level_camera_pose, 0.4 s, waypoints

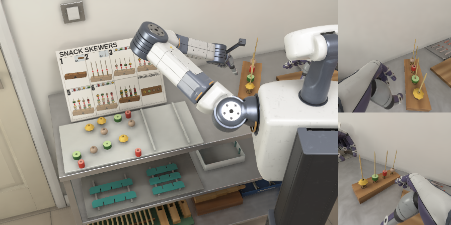R 498 1108 1365, -48 88 -2, -30 -14 94, 96, tips 15 -12 123, 21 106 124, 4 106 125, -13 107 122, -28 104 102. L 253 1080 1382, 49 87 8, 16 0 -99, 22, tips 15 -21 124, 15 -72 125, 6 -43 73, -10 -40 66, -21 -39 59. Base. Camera 1261, -1 69 72, 100 1 0
R624777591452588498470486594096t500500500i500500500m500500500r500500500l500500500 L563770595549587508516500401022t500500500i500500500m500500500r500500500l500500500 B500500500

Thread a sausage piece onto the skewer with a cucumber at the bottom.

L526768591544586525548501412020i500500501m500500501
